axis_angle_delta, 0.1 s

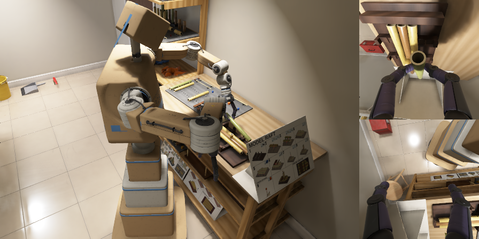R 316 -276 204, -4 -4 -100, -35 94 -3, 126, tips 0 -74 146, 0 74 147. L 514 152 141, 19 -48 -86, 85 52 -11, 18, tips 0 17 146, 0 -17 146. Base. Camera 165 -1003 1010, 3 80 -60, 100 -3 1

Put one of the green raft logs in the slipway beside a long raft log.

right position: 0.0 0.0 0.0; thumb: 0.0 0.0 0.0; index: 0.0 0.0 0.0
left position: 0.1 0.0 -2.1; rotation: -0.84 -0.53 -0.16 2.2; gripper: 0.3; thumb: 0.0 -1.5 -0.6; index: 0.0 2.2 -1.0
base: 0.0 0.0 0.0
